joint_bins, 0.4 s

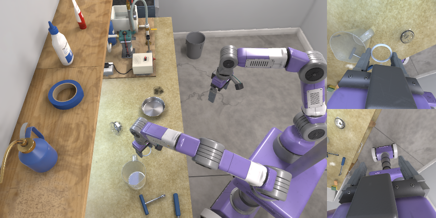R joints -41 29 -12 79 -12 83 33, 429 1 390, 0 0 -100, 0 -100 0, 94. L joints 18 46 2 61 -22 69 -10, 555 380 187, 0 0 -100, 0 -100 0, 59. Torso joints 346. Camera 171 644 1245, 38 -40 -84, -74 -67 -1

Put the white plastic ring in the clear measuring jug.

128 128 128 128 128 128 128 255 149 131 128 107 132 138 100 150 128
